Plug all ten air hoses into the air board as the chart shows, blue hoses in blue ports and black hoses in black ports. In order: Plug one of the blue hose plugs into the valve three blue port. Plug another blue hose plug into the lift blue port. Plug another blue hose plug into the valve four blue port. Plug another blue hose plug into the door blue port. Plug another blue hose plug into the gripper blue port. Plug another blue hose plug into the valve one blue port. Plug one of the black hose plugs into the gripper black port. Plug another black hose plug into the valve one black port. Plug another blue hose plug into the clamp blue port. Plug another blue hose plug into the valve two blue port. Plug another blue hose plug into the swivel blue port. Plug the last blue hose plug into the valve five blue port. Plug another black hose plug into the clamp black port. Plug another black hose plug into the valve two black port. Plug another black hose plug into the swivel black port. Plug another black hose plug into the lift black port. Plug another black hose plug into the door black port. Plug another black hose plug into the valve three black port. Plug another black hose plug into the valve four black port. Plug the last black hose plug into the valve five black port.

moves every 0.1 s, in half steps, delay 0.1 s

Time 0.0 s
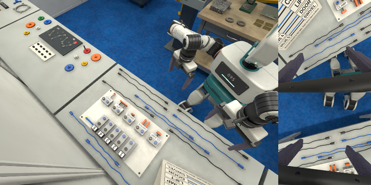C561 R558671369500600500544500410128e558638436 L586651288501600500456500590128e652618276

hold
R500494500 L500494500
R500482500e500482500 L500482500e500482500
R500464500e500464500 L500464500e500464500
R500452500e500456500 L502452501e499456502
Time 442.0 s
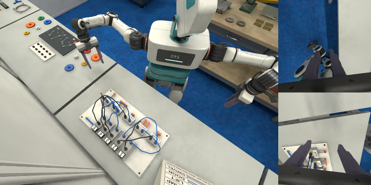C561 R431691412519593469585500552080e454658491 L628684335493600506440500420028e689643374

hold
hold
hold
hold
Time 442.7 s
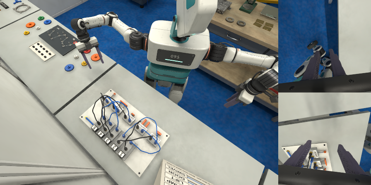C561 R431691412519593469585499552080e454658491 L628684335493600506440500420028e689643374

done
